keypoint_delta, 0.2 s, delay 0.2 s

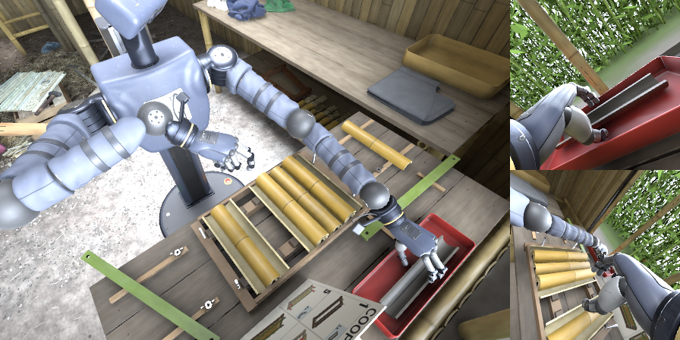R -87 525 430, 25 97 -4, 96 -26 -13, 59, tips 15 10 124, 24 84 125, 6 84 125, -10 40 66, -21 39 60. L 379 735 225, 31 87 -39, -53 50 69, 56, tips 15 -10 124, 24 -81 126, 7 -81 126, -10 -42 56, -22 -42 51. Base. Camera 1552, -5 79 62, 100 7 0

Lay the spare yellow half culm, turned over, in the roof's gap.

R500500500497501500505499499t500500500i500500500m500501500r500500499l501500500 L504459519496504507495499490t500502501i500496500m500496500r500501506l501502505 B500500500
